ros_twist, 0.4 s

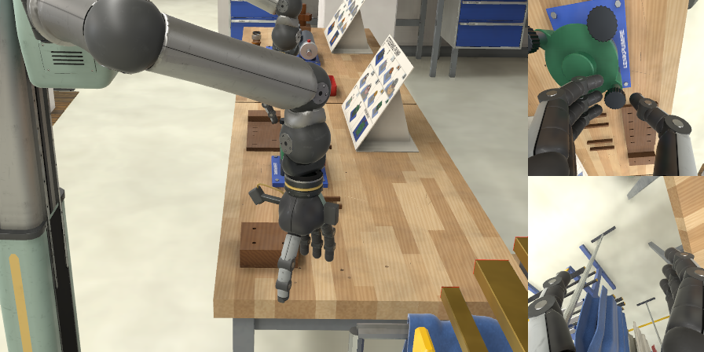R 477 -413 191, 1 2 -100, 43 90 3, 122, tips 0 -71 144, 23 69 147, 0 69 147, -23 69 147. L 466 448 147, 0 0 -100, -98 20 0, 35, tips 0 27 145, 23 -25 146, 0 -26 147, -23 -25 146. Base. Camera 415 -1407 806, 0 91 -41, 100 1 1

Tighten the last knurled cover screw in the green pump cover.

right_twist: {linear: {x: 0.000, y: 0.000, z: 0.000}, angular: {x: 0.00, y: 0.00, z: 0.00}}
right_gripper: {position: 0.122}
right_thumb: {thumb_x: 0.000, thumb_y: 0.000, thumb_z: 0.000}
right_index: {index_x: 0.000, index_y: 0.000, index_z: 0.000}
right_middle: {middle_x: 0.000, middle_y: 0.000, middle_z: 0.000}
right_ring: {ring_x: 0.000, ring_y: 0.000, ring_z: 0.000}
left_twist: {linear: {x: 0.000, y: 0.000, z: 0.000}, angular: {x: 0.00, y: 0.01, z: 2.09}}
left_gripper: {position: 0.035}
left_thumb: {thumb_x: 0.000, thumb_y: 0.000, thumb_z: 0.000}
left_index: {index_x: 0.000, index_y: 0.000, index_z: 0.000}
left_middle: {middle_x: 0.000, middle_y: 0.000, middle_z: 0.000}
left_ring: {ring_x: 0.000, ring_y: 0.000, ring_z: 0.000}
cmd_vel: {linear: {x: 0.000, y: 0.000}, angular: {z: 0.000}}
